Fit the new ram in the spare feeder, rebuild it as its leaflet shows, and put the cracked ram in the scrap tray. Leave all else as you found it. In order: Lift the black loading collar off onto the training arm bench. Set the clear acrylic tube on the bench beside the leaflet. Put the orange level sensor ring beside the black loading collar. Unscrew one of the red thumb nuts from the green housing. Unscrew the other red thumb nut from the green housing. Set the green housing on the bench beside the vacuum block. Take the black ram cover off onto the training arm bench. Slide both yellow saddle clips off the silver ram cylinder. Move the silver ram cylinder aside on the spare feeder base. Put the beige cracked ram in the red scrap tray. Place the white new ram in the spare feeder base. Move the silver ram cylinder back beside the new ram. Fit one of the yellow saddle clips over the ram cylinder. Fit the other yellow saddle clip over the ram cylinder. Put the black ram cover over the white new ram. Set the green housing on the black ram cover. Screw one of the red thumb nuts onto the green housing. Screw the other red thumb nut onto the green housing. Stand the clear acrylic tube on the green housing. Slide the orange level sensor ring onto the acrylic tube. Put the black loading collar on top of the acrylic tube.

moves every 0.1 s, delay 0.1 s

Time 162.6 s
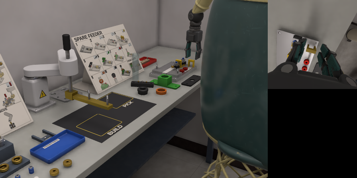C522 R586626689500600500583500445048e625470630

R500515498
R501512498
R500505499
hold
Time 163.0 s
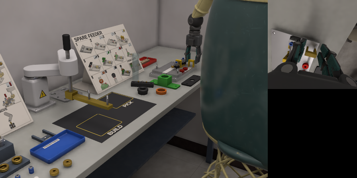C522 R586632689500600500584500445048e624474633

hold
R500499499
R500500500500500500476
hold
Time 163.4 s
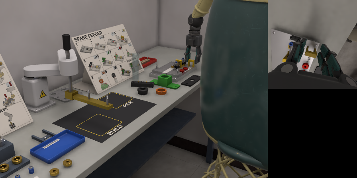C522 R586631689500600500584500445048e624474633

hold
hold
R499494499
R499485500
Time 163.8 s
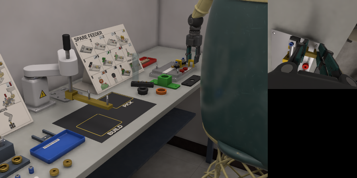C522 R586631689500600500584500445035e624474633

R492475504
R480468508
R471473512
R467487515500501500500
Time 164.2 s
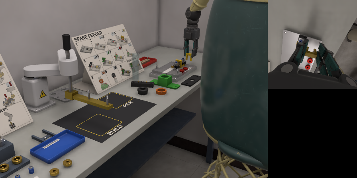C522 R581620691500600500584500445035e624469630

R475504511
R488517505
R498522500
R501520498
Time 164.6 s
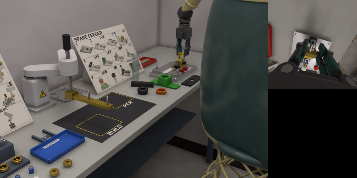C522 R572623695500600500583500445035e618472632

R500514498
hold
hold
hold
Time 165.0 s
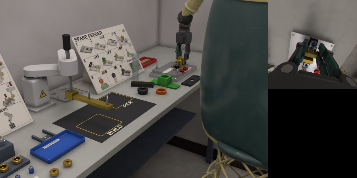C522 R572629695500600500583500445035e616476635

hold
hold
R500502500
R499505500
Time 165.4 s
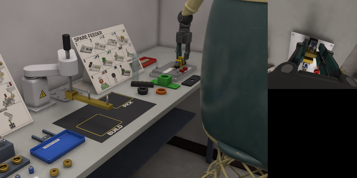C522 R572629695500600500583500445035e617476635

R499506500
R499505500
R500503499
hold
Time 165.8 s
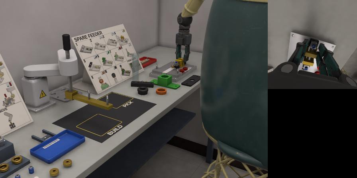C522 R572631695500600500583500445035e616478636

hold
hold
R500504499
R499507499
hold
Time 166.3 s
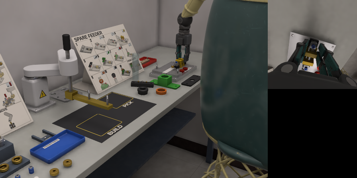C522 R572631695500600500583500445035e616478636

hold
R500504499
R500501499e495499499
R499499499e494498498
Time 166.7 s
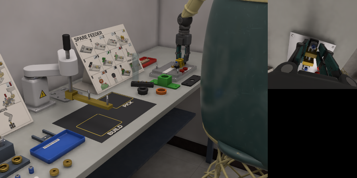C522 R572631695500600500583500445035e616478636

Re497499499
R499498499
hold
hold
R499498499500500500514
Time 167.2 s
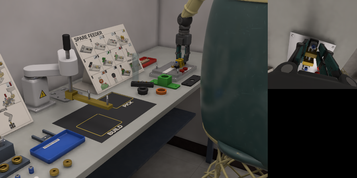C522 R572631695500600500583500445035e614478636

R499498499500500500513
hold
hold
R500494500
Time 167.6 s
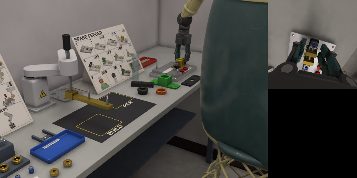C522 R572631695500600500583500445048e614477636

R500483500
R501474491
R502472474
R503483458500500500522
